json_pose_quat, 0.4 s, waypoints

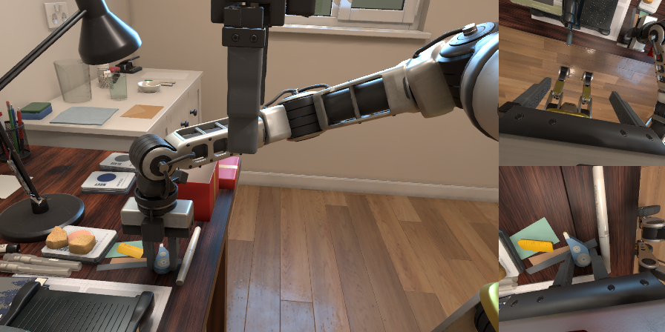R 502 -214 14, 0 0 -100, -100 -3 0, 30. L 341 -11 372, 0 0 -100, 0 -100 0, 110. Camera 322 288 467, 5 -90 -44, -100 -8 4
{"right": {"position": [0.502, -0.214, 0.014], "rotation": [0.001, 0.718, -0.696, 0.001], "gripper": 0.030}, "left": {"position": [0.341, -0.011, 0.372], "rotation": [0.000, 1.000, 0.000, 0.000], "gripper": 0.110}}

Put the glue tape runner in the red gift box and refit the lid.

{"right": {"position": [0.501, -0.217, 0.038], "gripper": 0.001}}
